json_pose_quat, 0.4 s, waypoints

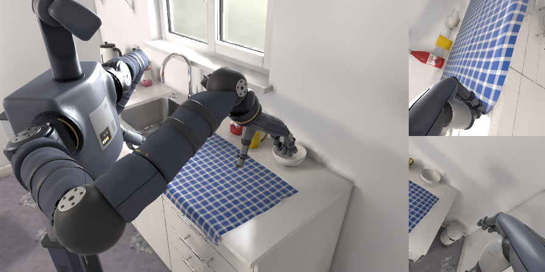R 551 -141 1371, 0 0 -100, 82 57 0, 96, tips 15 -12 123, 21 106 124, 4 106 125, -13 107 122, -28 104 102. L 22 461 938, -3 29 -96, -100 -9 0, 0, tips 12 -47 122, 23 -51 126, 3 -47 124, -12 -48 122, -28 -50 110. Camera 498 -744 1789, -11 85 -52, 99 11 -3
{"right": {"position": [0.551, -0.141, 1.371], "rotation": [0.000, 0.462, 0.887, 0.000], "gripper": 0.096, "thumb": [0.015, -0.012, 0.123], "index": [0.021, 0.106, 0.124], "middle": [0.004, 0.106, 0.125], "ring": [-0.013, 0.107, 0.122], "little": [-0.028, 0.104, 0.102]}, "left": {"position": [0.022, 0.461, 0.938], "rotation": [0.098, -0.731, 0.667, 0.108], "gripper": 0.000, "thumb": [0.012, -0.047, 0.122], "index": [0.023, -0.051, 0.126], "middle": [0.003, -0.047, 0.124], "ring": [-0.012, -0.048, 0.122], "little": [-0.028, -0.050, 0.110]}}

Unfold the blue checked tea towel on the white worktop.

{"right": {"position": [0.551, -0.142, 1.371]}, "left": {"gripper": 0.096, "thumb": [0.016, 0.013, 0.122], "index": [0.021, -0.106, 0.124], "middle": [0.003, -0.101, 0.127], "ring": [-0.013, -0.102, 0.123], "little": [-0.028, -0.101, 0.105]}}
